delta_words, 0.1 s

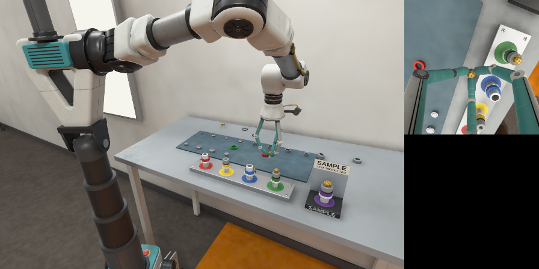R 228 453 761, 0 100 0, -70 0 -71, 10, tips 0 -12 198, 10 5 199, -9 6 199. Base. Camera 561, -3 42 91, 100 8 0

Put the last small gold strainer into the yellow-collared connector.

R left 53 up 16 away 7 tipaway 0 close 10t500510497i488493495m513492495 B500500500
